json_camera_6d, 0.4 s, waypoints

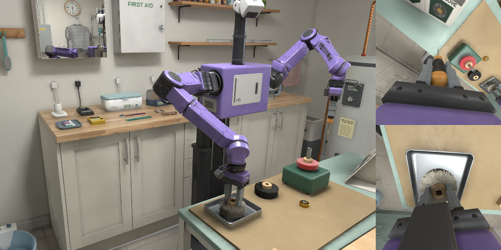R 170 280 1125, -3 96 29, 76 21 -61, 39. L 675 -58 1414, -3 96 29, -43 25 -87, 30. Base. Camera 657, 2 -96 -29
{"right": {"position": [0.170, 0.280, 1.125], "rotation": [0.646, -0.204, 0.735, 0.763, 0.205, -0.613], "gripper": 0.039}, "left": {"position": [0.675, -0.058, 1.414], "rotation": [0.902, 0.147, -0.406, -0.431, 0.250, -0.867], "gripper": 0.030}, "base": [0.000, 0.000, 0.000]}

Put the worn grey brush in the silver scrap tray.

{"right": {"position": [0.169, 0.287, 1.127], "rotation": [0.646, -0.204, 0.735, 0.763, 0.205, -0.614], "gripper": 0.029}, "left": {"position": [0.675, -0.058, 1.414], "rotation": [0.902, 0.147, -0.406, -0.431, 0.250, -0.867], "gripper": 0.021}, "base": [0.000, 0.000, 0.000]}
